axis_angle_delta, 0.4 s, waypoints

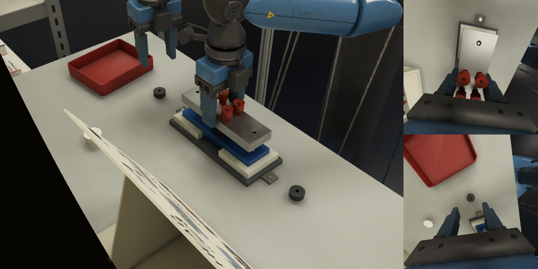R 441 -193 107, 0 0 -100, -98 22 0, 53. L 444 4 76, 0 0 -100, -100 4 0, 56. Base. Camera 920 455 608, -51 -54 -67, -73 68 1

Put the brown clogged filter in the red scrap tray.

right position: 0.0 0.0 0.0; rotation: -0.02 0.99 0.16 0.1
left position: 0.0 0.0 1.1; rotation: 0.94 0.05 -0.33 0.1; gripper: 4.6
base: 0.0 0.0 0.0
